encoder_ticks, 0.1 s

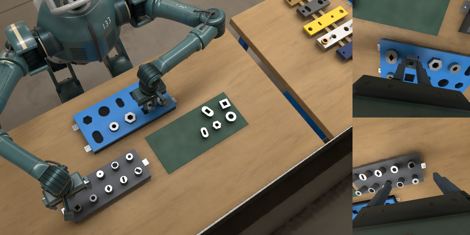R joints 106 43 -96 69 -81 98 -154, 556 -309 132, 0 0 -100, 1 -100 0, 110. L joints 105 31 -95 113 -77 88 -100, 383 77 86, 0 0 -100, -1 -100 0, 27. Torso joints 255. Base. Camera 882 -210 1253, -31 27 -91, 53 84 6
3253,2533,952,2837,1131,3168,298,110,3243,2398,972,3330,1173,3050,915,27,255,0,0,2048

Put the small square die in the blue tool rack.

3253,2534,952,2838,1131,3168,299,110,3226,2386,964,3347,1157,3029,955,0,254,0,0,2048
